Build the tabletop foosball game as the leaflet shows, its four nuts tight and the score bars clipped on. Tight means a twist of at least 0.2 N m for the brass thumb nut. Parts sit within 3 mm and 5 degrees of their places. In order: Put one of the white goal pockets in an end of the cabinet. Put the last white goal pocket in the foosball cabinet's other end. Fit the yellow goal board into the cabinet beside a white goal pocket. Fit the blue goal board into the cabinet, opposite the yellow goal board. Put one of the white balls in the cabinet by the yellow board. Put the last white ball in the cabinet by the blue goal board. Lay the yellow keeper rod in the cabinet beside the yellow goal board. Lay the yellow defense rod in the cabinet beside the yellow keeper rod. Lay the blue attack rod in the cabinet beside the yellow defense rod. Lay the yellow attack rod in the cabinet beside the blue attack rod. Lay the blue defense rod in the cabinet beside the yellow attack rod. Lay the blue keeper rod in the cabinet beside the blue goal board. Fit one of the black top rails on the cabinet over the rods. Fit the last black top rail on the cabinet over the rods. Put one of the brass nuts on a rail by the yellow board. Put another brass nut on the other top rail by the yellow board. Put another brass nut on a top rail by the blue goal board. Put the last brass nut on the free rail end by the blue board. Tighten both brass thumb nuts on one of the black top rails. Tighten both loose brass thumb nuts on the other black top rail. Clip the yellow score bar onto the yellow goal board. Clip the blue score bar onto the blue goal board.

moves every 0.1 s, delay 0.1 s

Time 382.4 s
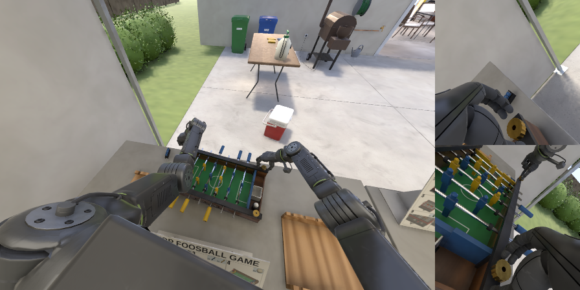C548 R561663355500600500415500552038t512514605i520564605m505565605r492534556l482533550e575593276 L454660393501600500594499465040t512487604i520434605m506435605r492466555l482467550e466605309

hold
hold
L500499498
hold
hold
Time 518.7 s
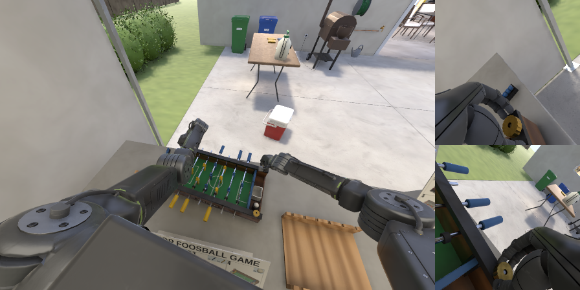C548 R560663354500600500499500600018t512523604i520552606m505554605r492536547l482536543e592585271 L455663392500600500597500478038t512486605i520435605m505435605r492466555l482467550e465601313

hold
hold
L499498497
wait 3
L501498498500502500500t500498500i500501500m500502500
L501498499500503500500t500494500i500505500m500505500
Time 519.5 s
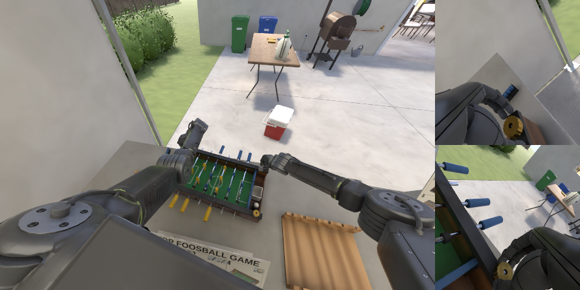C548 R560663354500600500499500600018t512523604i520552606m505554605r492536547l482536543e592585271 L455663392500600500597500478038t512486605i520435605m505435605r492466556l482467550e465601313

L501498498500504500500
L501498498500504500500t500494500i500505500m500505500
L501499497500504500500t500495500i500504500m500505500
L501498498501505500500t500495499i500504500m500505500
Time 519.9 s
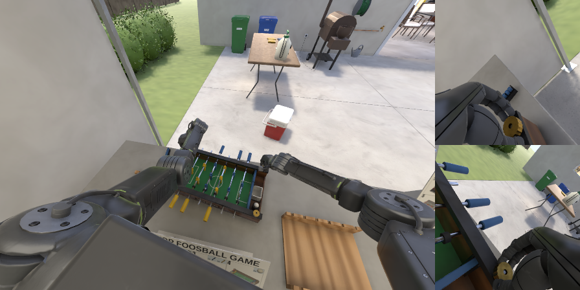C548 R560663354500600500499500600018t512523604i520552606m505554605r492536547l482536543e592585271 L455662392500600500597500474028t512480605i520440605m505440605r492466556l482467550e465602312

L501499498500506500500t500495499i500504500m500505500
L501499498500510500500t500495500i500505500m499500500e501509492
L501499499500525500500t500497499i500501499m500502499
L500499499500542500500t501491498i499504499m500505498r500500498l500500498
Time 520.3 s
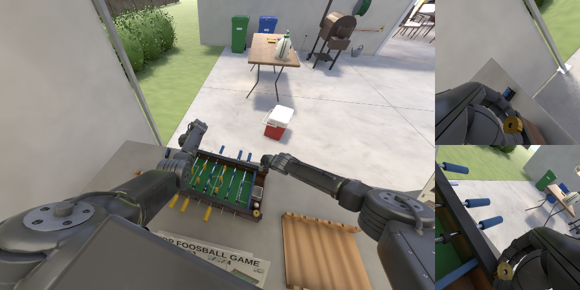C548 R560663354500600500499500600018t512523604i520552606m505554605r492536547l482536543e592585271 L455662392500600500595500468021t513477605i520443606m505444606r492466556l482467550e465605310

L500499498501555500500t501486495i499506498m500508497
L499498498501561500500m500508497r500500497l501500498e461530467
L499498498501563500500i499506498m500508497l501500498e449520475
Rt502513496 L499498498501563500500t499487496r500500498
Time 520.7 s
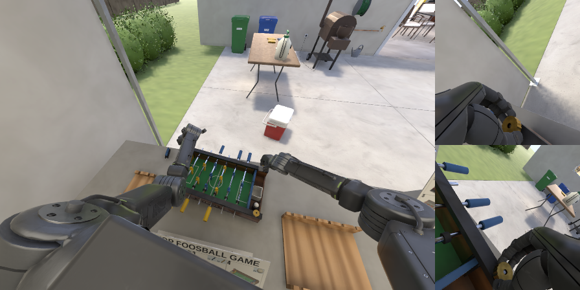C548 R560663355500600500499500600018t512523604i520552606m505554605r492536547l482536543e592584271 L455662393500600499566499425018t514475604i520445605m505444605r492466553l482467548e458615299

L500498499501563500500r500500498l500500498
L499498499501563499500t498486496i500505499r500500498l500500498
L499498498501563499500
L499498498501563499500r500500498l500499498
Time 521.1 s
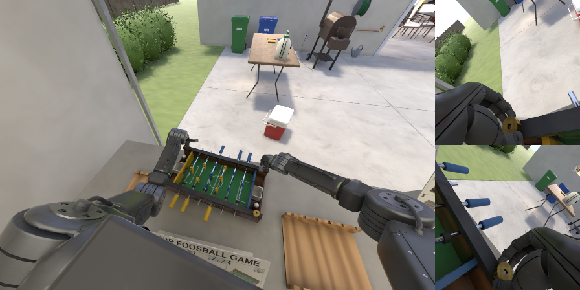C548 R561663355500600500499500600018t512523604i520552606m505554605r492536547l482536543e592585271 L455663393499600499502499400018t514475604i519446604m505445605r492467551l482467546e442617296

L499498499501563499500
L499497499500560498500
L499496500501543498500r500499498l500499499
L499496500501524498500
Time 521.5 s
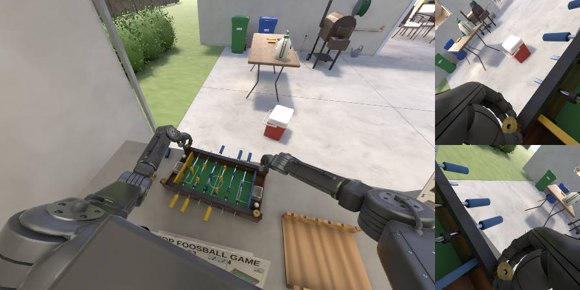C548 R561663355500600500499500600018t512523604i520552606m505554605r492536547l482536543e592585272 L455663392498600499437499423017t513475604i520447605m505445605r492467549l482466544e432609303

hold
hold
L500497500500501500500
Lt498485495i499504499r500499499
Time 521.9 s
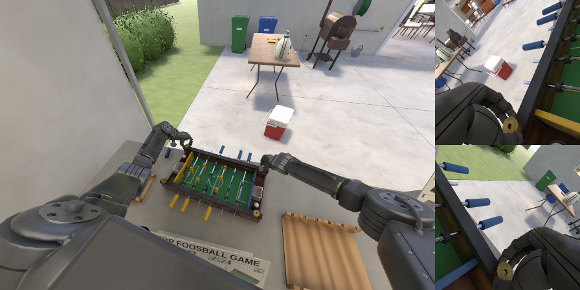C548 R561663355500600500499500600018t512523604i520552606m505554605r492536547l482536543e592585271 L455662392500600500422500438018t514476604i520446605m505445605r492466548l482465543e432606307

hold
hold
L501499498
Lt497486496r499499500
hold
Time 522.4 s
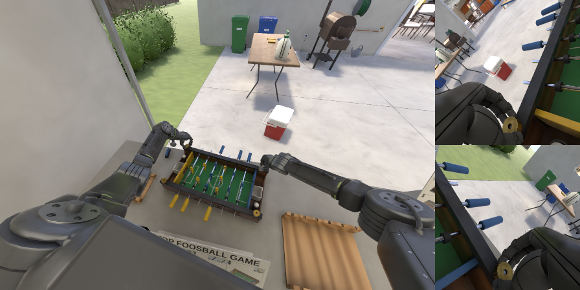C548 R561663355500600500499500600018t512523604i520552606m505554605r492536547l482536543e592585271 L455662392500600500421500438018t514476604i520446605m505445605r492465547l482465543e432606307

hold
hold
hold
hold
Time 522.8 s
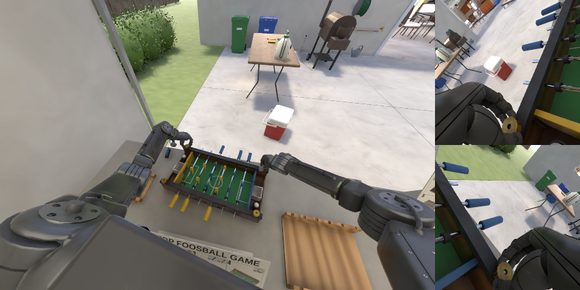C548 R561663355500600500499500600018t512523604i520552606m505554605r492536547l482536543e592585271 L455662392500600500422500438018t513476604i520446605m505445605r491464547l482465543e432606307

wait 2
L500497499500498500500t499493498i500502499m500504499
Rt500513496i498490496 L500496500500495500500t499500500i500501500m500501500
L500496500500488500500t500501500i500499500m500499500
L500496500500478500500t500501500i500498500m500498500
L501497498500461500500t500501500i500497500m500497500
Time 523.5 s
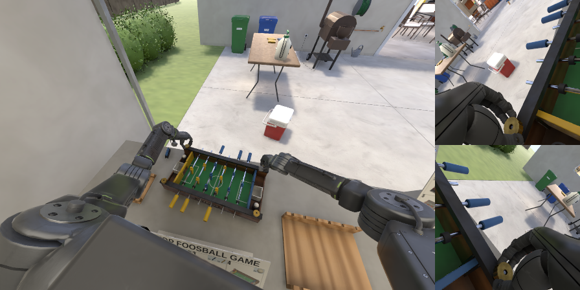C548 R560663354500600500499500600018t512522604i520551605m505554605r492536547l482536543e592585271 L455662393500600500427500432021t513478605i520445605m505444605r491464547l482465543e431606306

L502497498500446500500t500502500i500497500m500497500
L502498497501435500500t500508500i499491500m500493500r500500502l500500501e524527475
L502498498501429500500i500493500r500501503l501502503
L501498498502427501500i500495500r501503504l500502504
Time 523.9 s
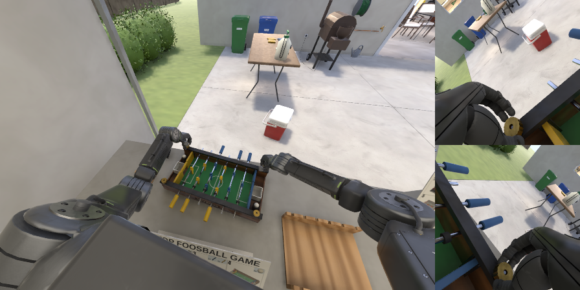C548 R561663354500600499499501600018t512523604i520551605m505554605r492536547l482536543e592585271 L455662392500600499476499403032t513482605i520438605m505438605r491464548l482465544e433613298

L501498499501426501500r500501505l500501502
L501498499501426502500l500500502
L501499498500426502500r500499503
L502500498500427502500r500500502
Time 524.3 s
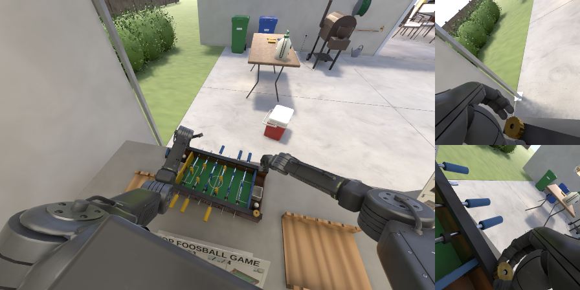C548 R560663355500600500499500600018t512523604i520552605m505554605r492536547l482536543e592585271 L455662393502600499555498417038t513486605i520436605m505435605r491466553l482467547e449617297

L501499498500431503500l500500501e546447551
L503498497500450503500l500500501
L504497496499472502500r500500501l500500501
Ll501500501
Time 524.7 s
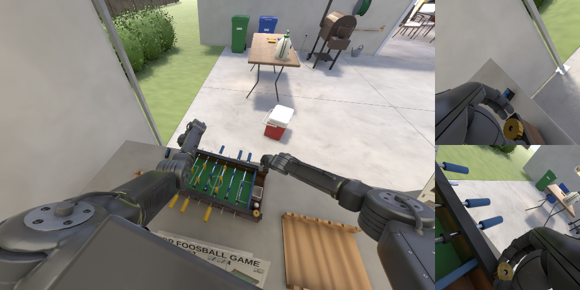C548 R560663354500600499499501600018t512522604i520551605m505554605r492536547l482536543e592584271 L454662393501600501596500472038t513486605i520436605m505435605r492466555l482467549e464605310

Ll501500501
hold
Ll500500501
L501499498t499494500i500505500m500505500
L501499498500502500500
